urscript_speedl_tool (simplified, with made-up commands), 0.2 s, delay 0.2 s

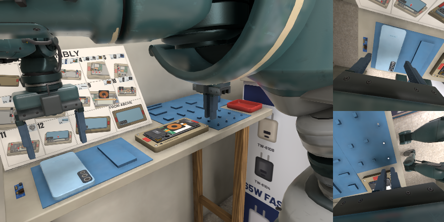R 123 227 629, 0 100 0, 57 0 -82, 12. L -244 197 414, 0 100 0, 80 0 61, 92. Base. Camera 271, -2 31 95, 100 6 0

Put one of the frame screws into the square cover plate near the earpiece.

right: speedl(in_tool([0.049, 0.014, 0.034, 0.00, 0.00, 0.00]), a=5)
right: rq_move(227)
left: speedl(in_tool([0.000, 0.000, 0.000, 0.00, 0.00, 0.00]), a=5)
left: rq_move(43)
set_base([0.000, 0.000, 0.00])
